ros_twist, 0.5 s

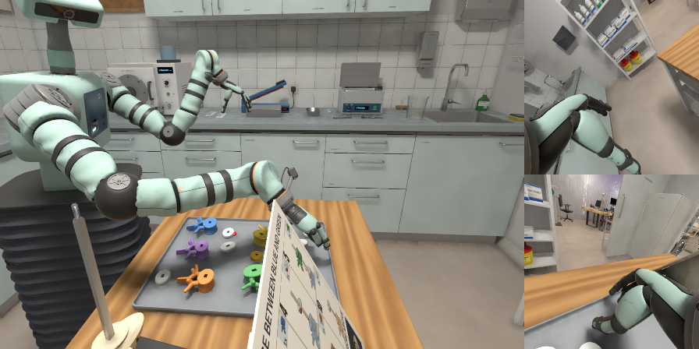R 654 -427 898, 47 17 -87, 33 -94 0, 29, tips 13 11 105, 13 68 105, 5 37 62. L 535 167 1108, 0 0 -100, -100 0 0, 81, tips 13 10 103, 18 -89 104, 3 -90 105. Base. Camera 417 -988 1305, 17 91 -37, 98 -19 -1

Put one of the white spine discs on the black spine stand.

right_twist: {linear: {x: -0.027, y: 0.044, z: -0.004}, angular: {x: 0.00, y: 0.00, z: -0.10}}
right_gripper: {position: 0.029}
right_thumb: {thumb_x: 0.000, thumb_y: 0.000, thumb_z: 0.000}
right_index: {index_x: 0.000, index_y: 0.000, index_z: 0.000}
right_middle: {middle_x: 0.000, middle_y: 0.000, middle_z: 0.000}
left_twist: {linear: {x: 0.000, y: 0.000, z: 0.000}, angular: {x: 0.00, y: 0.00, z: 0.00}}
left_gripper: {position: 0.081}
left_thumb: {thumb_x: 0.000, thumb_y: 0.000, thumb_z: 0.000}
left_index: {index_x: 0.000, index_y: 0.000, index_z: 0.000}
left_middle: {middle_x: 0.000, middle_y: 0.000, middle_z: 0.000}
cmd_vel: {linear: {x: 0.000, y: 0.000}, angular: {z: 0.000}}
